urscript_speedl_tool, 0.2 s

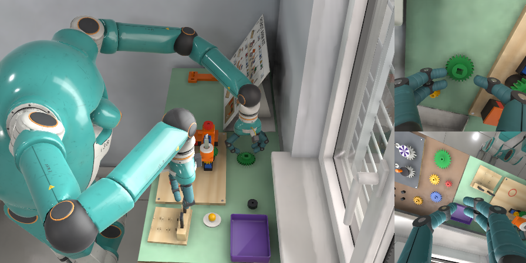R -54 851 753, 0 100 0, -35 0 94, 11, tips 0 -15 145, 12 13 146, -12 14 147. L 139 1076 1162, 0 100 0, -98 0 -21, 44, tips 0 31 130, 12 -30 131, -12 -29 131. Base. Camera 1114, -2 65 76, 100 3 0

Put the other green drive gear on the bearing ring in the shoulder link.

speedl(in_tool([0.000, 0.000, 0.000, 0.00, 0.00, 0.00]), a=5) # right
rq_move(232) # right
set_thumb([0.000, 0.000, 0.000]) # right
set_index([0.000, 0.000, 0.000]) # right
set_middle([0.000, 0.000, 0.000]) # right
speedl(in_tool([0.001, 0.001, 0.005, 0.00, 0.00, 0.00]), a=5) # left
rq_move(168) # left
set_thumb([0.000, 0.019, 0.000]) # left
set_index([0.000, 0.008, -0.001]) # left
set_middle([0.000, 0.005, 0.000]) # left
set_base([0.000, 0.000, 0.00])
